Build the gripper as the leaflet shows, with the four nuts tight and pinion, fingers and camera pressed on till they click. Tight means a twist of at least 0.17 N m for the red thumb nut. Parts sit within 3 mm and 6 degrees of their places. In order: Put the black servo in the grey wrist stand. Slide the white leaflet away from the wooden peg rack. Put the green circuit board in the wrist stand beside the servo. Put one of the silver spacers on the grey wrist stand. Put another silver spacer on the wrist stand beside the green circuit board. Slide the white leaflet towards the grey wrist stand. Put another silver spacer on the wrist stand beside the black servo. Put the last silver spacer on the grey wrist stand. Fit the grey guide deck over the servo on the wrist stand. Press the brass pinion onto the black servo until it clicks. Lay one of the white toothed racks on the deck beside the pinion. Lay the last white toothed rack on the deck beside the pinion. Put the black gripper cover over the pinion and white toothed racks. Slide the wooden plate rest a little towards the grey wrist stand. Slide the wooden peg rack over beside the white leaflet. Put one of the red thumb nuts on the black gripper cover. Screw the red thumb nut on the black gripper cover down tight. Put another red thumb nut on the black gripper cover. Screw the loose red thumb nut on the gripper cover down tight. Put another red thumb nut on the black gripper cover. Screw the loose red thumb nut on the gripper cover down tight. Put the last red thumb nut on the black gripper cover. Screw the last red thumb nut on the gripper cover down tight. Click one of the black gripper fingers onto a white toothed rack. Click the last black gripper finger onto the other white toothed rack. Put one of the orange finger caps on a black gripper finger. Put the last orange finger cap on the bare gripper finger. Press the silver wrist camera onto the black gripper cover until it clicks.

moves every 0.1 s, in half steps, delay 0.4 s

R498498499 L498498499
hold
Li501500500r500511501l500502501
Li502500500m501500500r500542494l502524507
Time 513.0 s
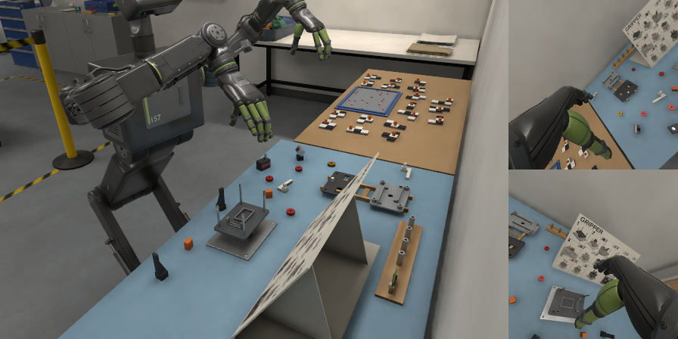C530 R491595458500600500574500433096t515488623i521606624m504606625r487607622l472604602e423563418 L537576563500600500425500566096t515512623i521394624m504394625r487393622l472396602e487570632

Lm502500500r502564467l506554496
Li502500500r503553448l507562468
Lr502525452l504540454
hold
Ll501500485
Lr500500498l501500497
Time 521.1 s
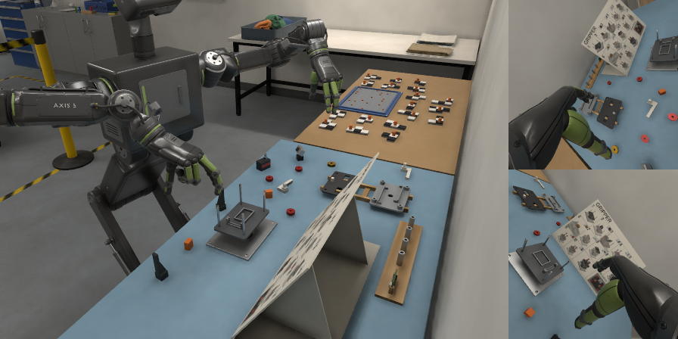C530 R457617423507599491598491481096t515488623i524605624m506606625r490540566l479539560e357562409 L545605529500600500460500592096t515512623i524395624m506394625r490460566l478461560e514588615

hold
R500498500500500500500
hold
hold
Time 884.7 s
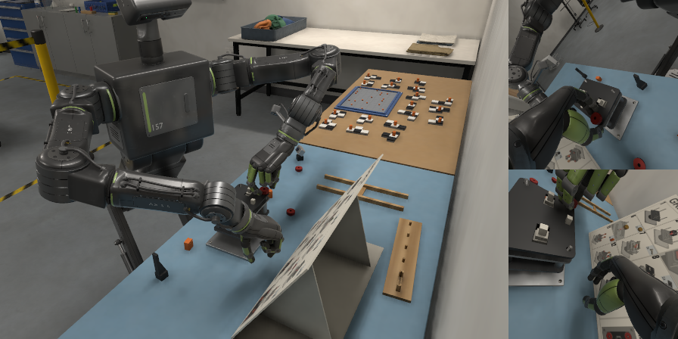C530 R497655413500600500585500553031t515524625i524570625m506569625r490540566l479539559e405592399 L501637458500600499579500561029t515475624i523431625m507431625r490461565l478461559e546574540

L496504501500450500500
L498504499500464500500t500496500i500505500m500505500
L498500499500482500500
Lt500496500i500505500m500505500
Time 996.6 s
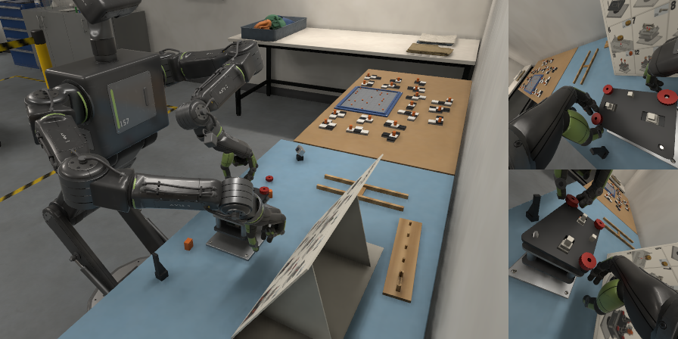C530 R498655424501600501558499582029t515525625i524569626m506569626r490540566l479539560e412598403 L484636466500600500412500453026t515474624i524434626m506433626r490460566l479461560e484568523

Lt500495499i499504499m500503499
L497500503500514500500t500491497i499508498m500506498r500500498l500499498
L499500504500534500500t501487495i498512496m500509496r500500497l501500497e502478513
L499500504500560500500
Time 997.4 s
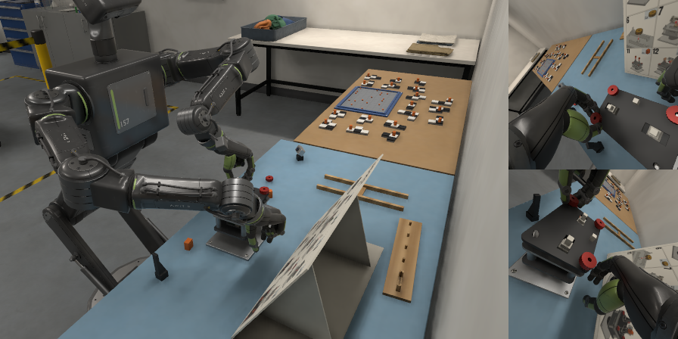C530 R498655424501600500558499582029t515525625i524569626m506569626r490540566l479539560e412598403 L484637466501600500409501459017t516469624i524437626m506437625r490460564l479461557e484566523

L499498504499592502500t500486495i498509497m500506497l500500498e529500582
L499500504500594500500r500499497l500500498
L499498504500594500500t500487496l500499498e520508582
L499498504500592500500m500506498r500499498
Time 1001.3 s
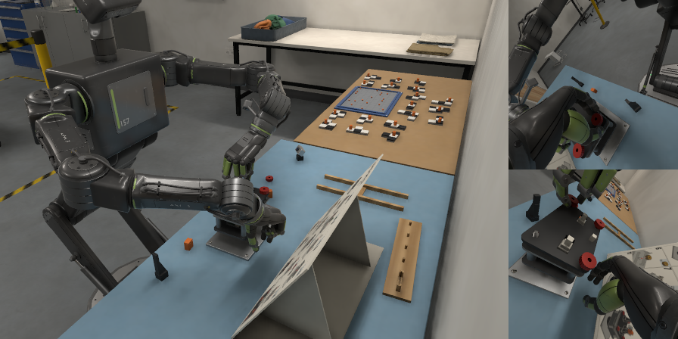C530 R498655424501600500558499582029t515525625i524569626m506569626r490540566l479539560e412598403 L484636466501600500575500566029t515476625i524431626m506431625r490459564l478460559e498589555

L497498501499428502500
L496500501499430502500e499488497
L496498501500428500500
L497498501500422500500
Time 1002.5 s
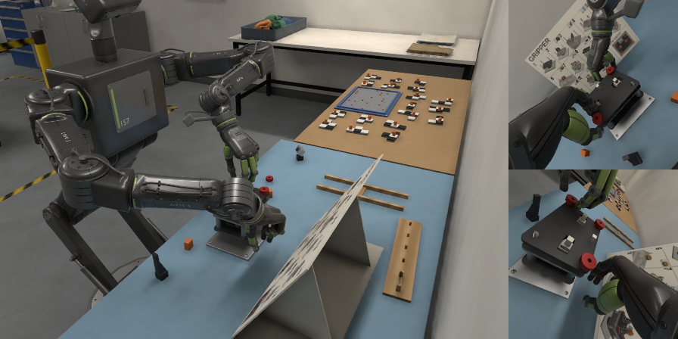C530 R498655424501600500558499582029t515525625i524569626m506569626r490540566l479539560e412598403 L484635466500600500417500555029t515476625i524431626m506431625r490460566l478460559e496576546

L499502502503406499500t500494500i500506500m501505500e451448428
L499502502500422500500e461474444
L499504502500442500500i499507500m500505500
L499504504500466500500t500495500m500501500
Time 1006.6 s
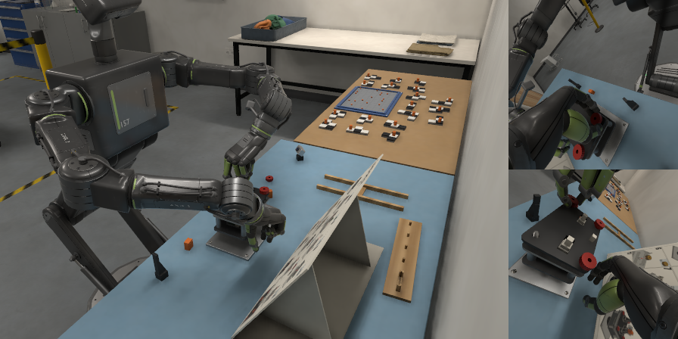C530 R498655424501600500558499582029t515525625i524569626m506569626r490540566l479539560e412598403 L485637466501600500585500553021t515471624i524436626m507435626r490457556l478458550e497592549

Lr500502506l501502505
Lr500501504l501503505
L499496502500498500500t500501500r500501507l501502506
L499494502500480500500
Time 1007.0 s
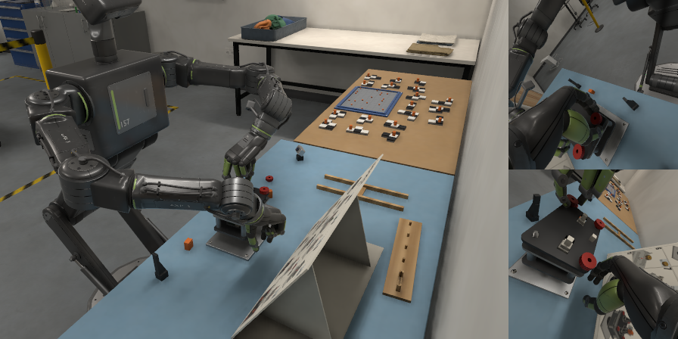C530 R498655424501600500558499582029t515525625i524569626m506569626r490540566l479539560e412598403 L485637466501600500585499553028t515475624i524432626m507432625r490458556l478458551e497592549

L497492503500456500500r500501504l500500503e506484540
L499492504498432499500r500500502
L499494504498416499500l500500502
L497496503500416500500r500500501
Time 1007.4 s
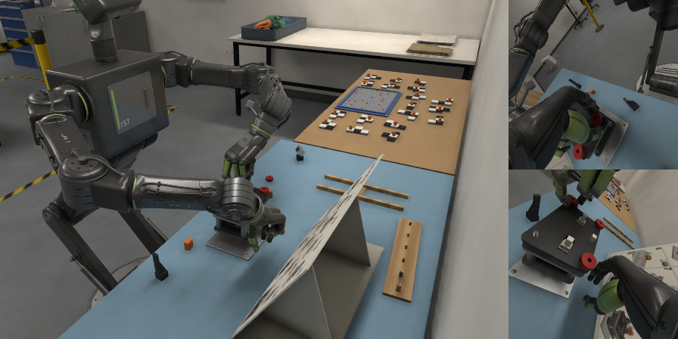C530 R498655424501600500558499582029t515525625i524569626m506569626r490540566l479539560e412598403 L485636466501600500581499558028t515475624i524431626m507431625r490460564l479461557e497592551

L495496503499420502500
L496498501497424501500
L497498501500424500500
L497498501500424500500
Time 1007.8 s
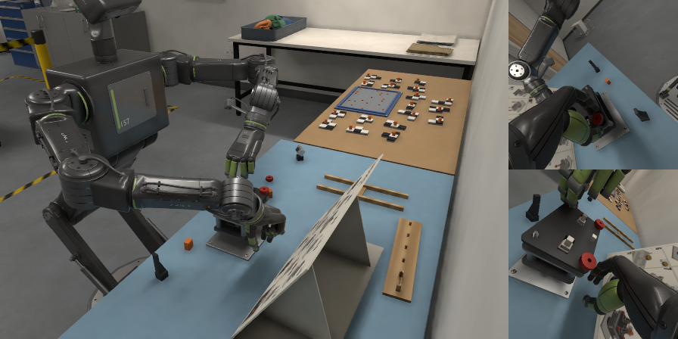C530 R498655424501600500558499582029t515525625i524569626m506569626r490540566l479539560e412598403 L485635466501600500537499593029t515475624i524431626m507431625r490460566l478461559e498586562

L496498501500418500500
L496498499500412500500
L498498499498408499500
L498498499498406499500
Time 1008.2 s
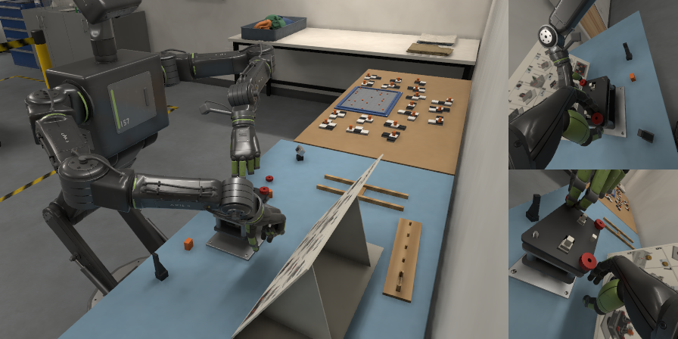C530 R498655424501600500558499582029t515525625i524569626m506569626r490540566l479539560e412598403 L484635467501600500480500598029t515475624i524431626m507431625r490460566l478461560e498579564

L498498499500404500500
L498498499502404501500e480502410
L498498499502406501500e472498409
L497498501502406501500e464474413
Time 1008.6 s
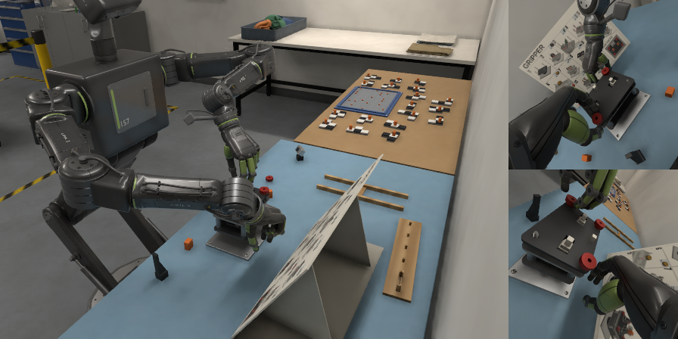C530 R498655424501600500558499582029t515525625i524569626m506569626r490540566l479539560e412598403 L484635466500600499423501564029t515475624i524431626m507431625r490460566l478461560e497578552

L497502503502404501500e453442416
L499500502503406499500t500497500i500505500m500504500e449442423
L499502502501420498500t500496500i500506500m500505500e458468441
L497504501500438500500t500496500i500506500m500505500
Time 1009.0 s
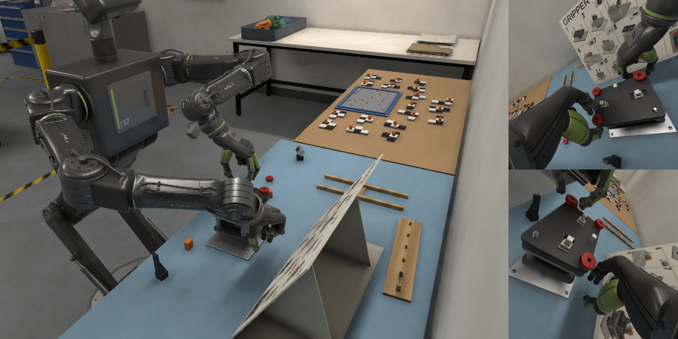C530 R498656424501600500558499582029t515525625i524569626m506569626r490540566l479539560e412598403 L484636466500600499400500498029t515475624i524431626m507431625r490460566l478461560e492576533

L499502502499464502500t500496500i499502499m500506499
L499502504499486502500t500496500i499501499m499501499
L497500503500498500500t500499500e503514499
L497500501500502500500t501496499i500505499m499503499r500500499l500500499e504520499
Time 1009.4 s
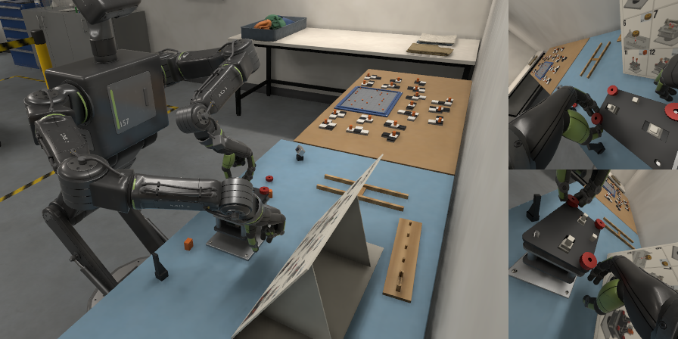C530 R498655424501600500558499582029t515525625i524569626m506569626r490540566l479539560e412598403 L484636466501600500419501441022t515472624i524436626m507435626r490460566l478461560e483569520

L497500501500518500500t501491497i499508498m500506498r500500497l501499498e512522510
L499500504500540500500t501487496i499510497m500508497l501499497
L499500504500564500500i498510498r500500497
L499498504500584500500r500500497l501500497
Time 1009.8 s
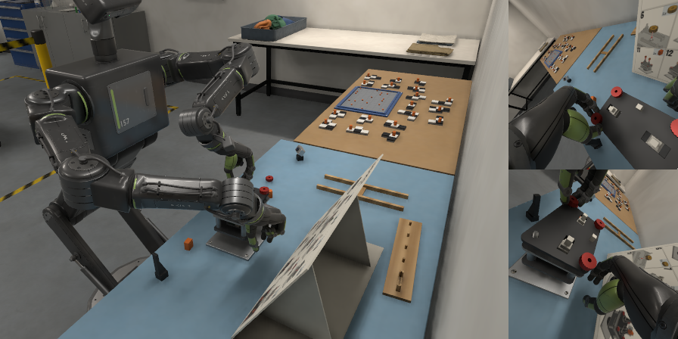C530 R498655424501600500558499582029t515525625i524569626m506569626r490540566l479539560e412598403 L484637466500600500423500437020t515471624i524435625m506435625r490460566l478461560e484572520

L497498503500594500500r500500497e526476563
L497498503500594500500m500506498r500500497l500500498
L499498504500594500500r500500497l500500498
L499498504499594502500e527500586
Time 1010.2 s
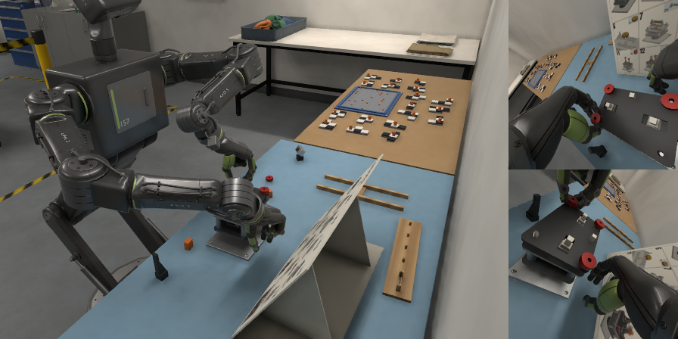C530 R498655424501600500558499582029t515525625i524569626m506569626r490540566l479539560e412598403 L484637466501600500403501477017t515469624i524437626m506437624r490460562l479460556e488571528

L499498504499594502500t499489496r500499497l500499498
L499500504500594500500e518508583
L499500504500590500500
L499498504499584502500r500499499l500499499
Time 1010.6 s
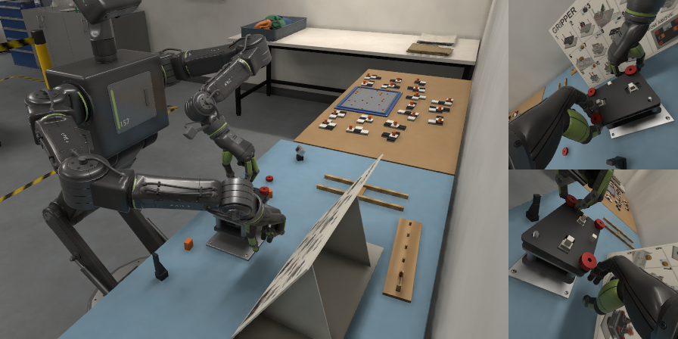C530 R498655424501600500558499582029t515525625i524569626m506569626r490540566l479539560e412598403 L484637466501600500412500547017t515469624i524437626m506437625r490460559l479460554e494568544

L499498504499578502500e504504541
L499498504499570502500
L499498504499566502500t500489497m500506498r499499499l500499499
L499498502499564502500
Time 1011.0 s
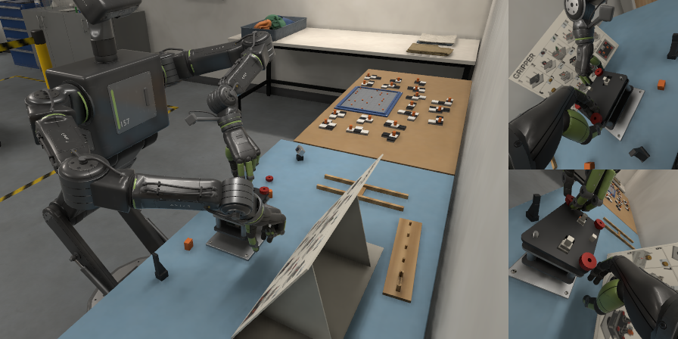C530 R498655424501600500558499582029t515525625i524569626m506569626r490540566l479539560e412598403 L484637466501600500461500592017t515469623i524437626m506437625r490459557l478459552e496570560

L499498502500566500500e510572495
L499498502500568500500e509596484
L501498503502576501500e503590465
L501498503502586501500
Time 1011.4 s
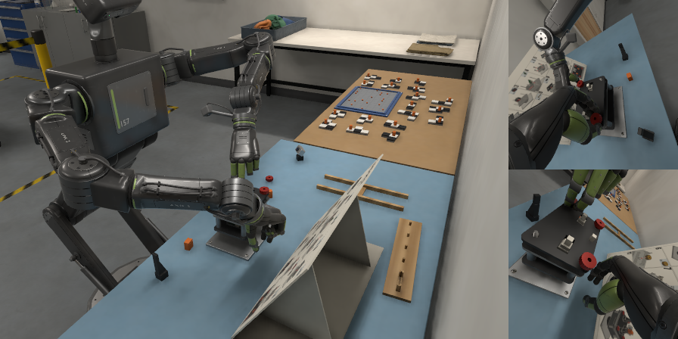C530 R498655424501600500558499582029t515525625i524569626m506569626r490540566l479539560e412598403 L484637466501600499512500599017t514470623i524438626m506437625r490458556l478458551e497573563

L499498502500580500500
L499498502498562499500
L499498502498536499500
L499498502501514498500
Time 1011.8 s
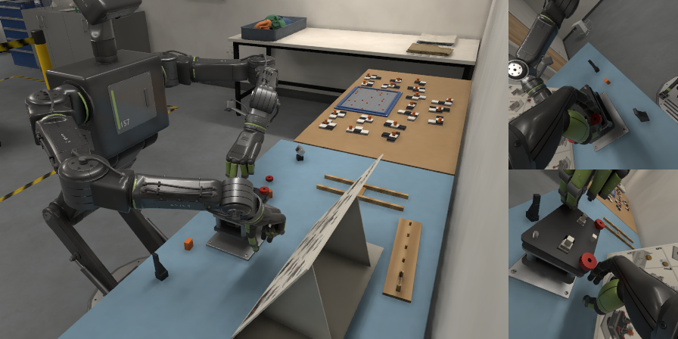C530 R498655424501600500558499582029t515525625i524569626m506569626r490540566l479539560e412598403 L484637466501600500564500577017t514470623i524438626m506437625r490458556l478458551e498590557

hold
hold
L499498502500500500500t500493498i499505498m500503499
Lt500499500i500501500m500501500
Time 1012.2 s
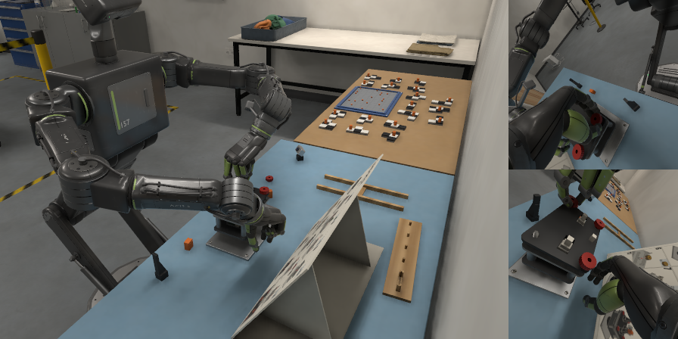C530 R498655424501600500558499582029t515525625i524569626m506569626r490540566l479539560e412598403 L484637466500600499584500554017t514470624i524438626m506437625r490458556l478458551e497593550

L499496502t500502500i500498500m500498500
Lt500504500i500496500m500496500
Lt500504500i500496500m500496500
Lm500497500
Lt500501500i500496500m500498500r500501502l500501501
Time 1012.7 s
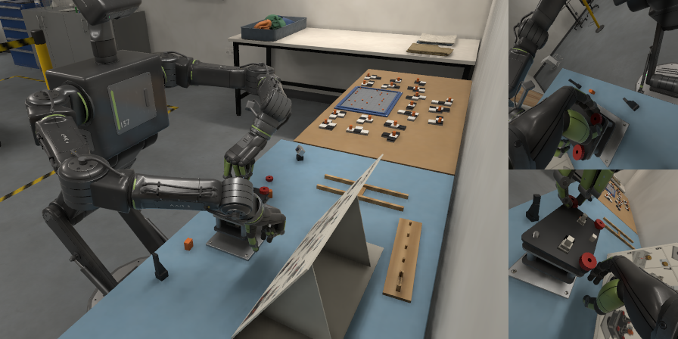C530 R498655424501600500558499582029t515525625i524569626m506569626r490540566l479539560e412598403 L484637466500600499585500553020t514471624i524437626m506437625r490458556l478458551e497593549

Lr501503503l501502504
Lt501500500i500498499m500499500r500501506l500501503
Lr500501504l501502505
L499496502500492500500i500501500r500500503l500500503
L499492504500470500500t500500501r500500502l500500503e505486525
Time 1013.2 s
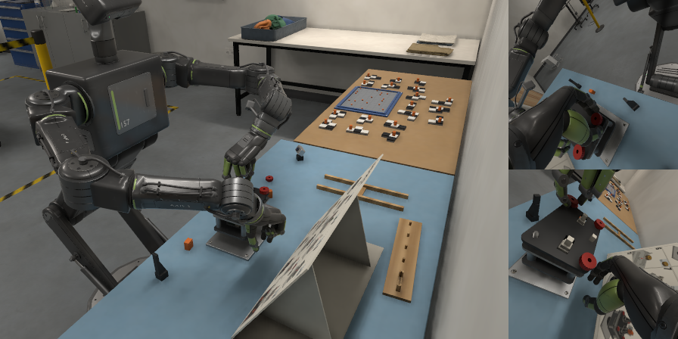C530 R498655424501600500558499582029t515525625i524569626m506569626r490540566l479539560e412598403 L485637466501600500585500553028t514475624i524432626m506432625r490458557l478458551e497592549

L499492504500446500500r500500502l500500502
L497492503500426500500r500500502
L497496503498416499500r500500502
L497494503498416499500r500500502l501500501
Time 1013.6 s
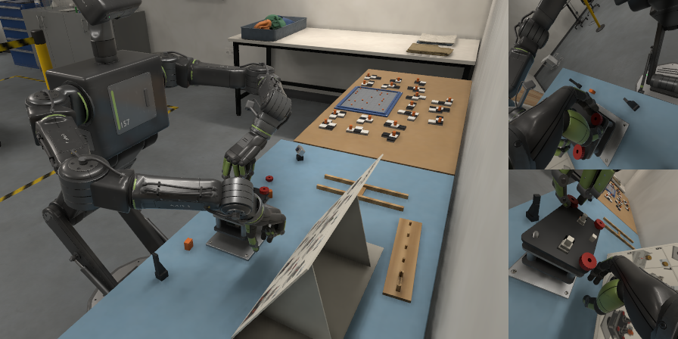C530 R498655424501600500558499582029t515525625i524569626m506569626r490540566l479539560e412598403 L485637466501600500582500558029t515475624i524431625m506432625r490460562l478460557e497591552

L497496503499422502500r500500502
L496498501499424502500
L496500501500424500500l500501501
L498498499500422500500
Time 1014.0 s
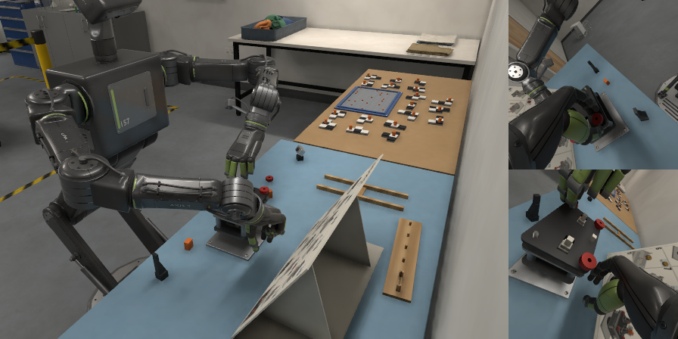C530 R498655424501600500558499582029t515525625i524569626m506569626r490540566l479539560e412598403 L485636466501600500538500593028t515475625i524431626m506432625r490460564l478460558e498585563

L498496499500416500500
L496498499500410500500
L498498499498406499500
L498498499500406500500
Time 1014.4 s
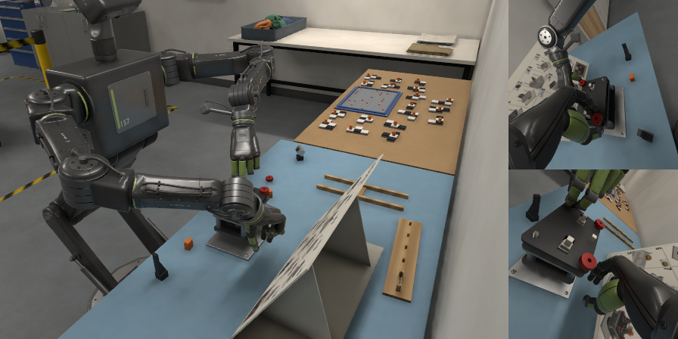C530 R498655424501600500558499582029t515525625i524569626m506569626r490540566l479539560e412598403 L484636467501600500481500598028t515475625i524431626m506432625r490460566l479461559e498580563

L498498499500406500500
L497498501503404499500e476498409
L497498501503404499500e470492409
L496500501502404501500e460460414
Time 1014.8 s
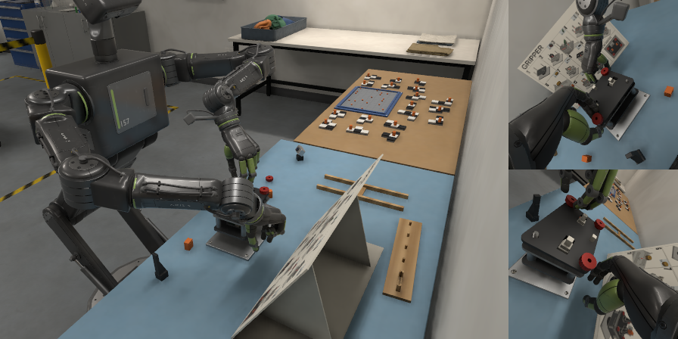C530 R498655424501600500558499582029t515525625i524569626m506569626r490540566l479539560e412598403 L484635466500600499424501565028t515475625i524432626m506432625r490460566l478461560e497579550

L497502501502406501500e450434419
L499502502502410501500t500494500i500506500m500505500e450444432
L499500502500426500500
L499504502500448500500t500494500i500506500m500505500
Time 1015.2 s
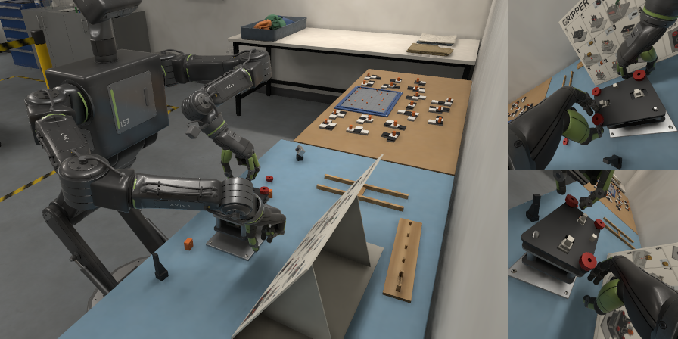C530 R498655424501600500558499582029t515525625i524569626m506569626r490540566l479539560e412598403 L484635466500600499400500499028t515475625i524432626m506432625r490460566l478461560e491575531

L499504504500474500500t500494500i500501500m501500500e498526487
Lt501496499i499504499m500502499
Lt501490497i499506498m500505498r500499498l500499498
L499502504500508500500t502485495i498509497m499508497r500500497l501500497
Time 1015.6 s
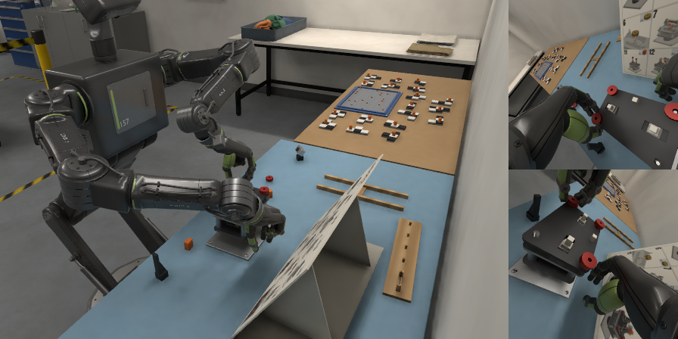C530 R498655424501600500558499582029t515525625i524569626m506569626r490540566l479539560e412598403 L484636465501600500419500442020t515470625i524435626m506435626r490460566l478461560e483570520

L499500504500526500500l501499497
L499500504500550500500r500500497l501499497
L499500504500574500500m500506498r500500497
L499500504500588500500t500488496i499508498m500504499l500500498
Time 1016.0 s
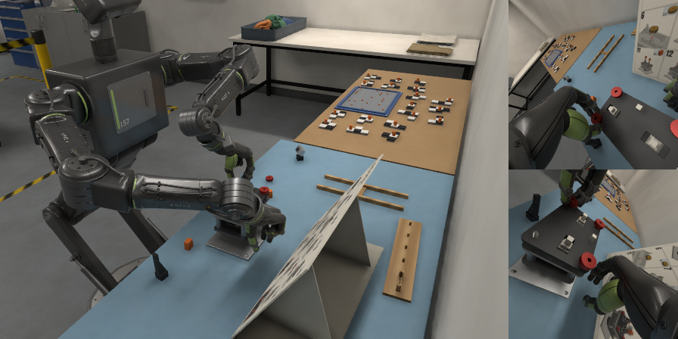C530 R498655424501600500558499582029t515525625i524569626m506569626r490540566l479539560e412598403 L484637466501600500423500437018t515469625i524436626m506435625r490460565l478461559e484572520

L499500504500592500500t500487495m500505498r500500497l500500498
L499500504500594500500i499509497l500500498e529488574
L499500504500594500500t499486496r500499497l500499498
L499498504502594501500l500499498
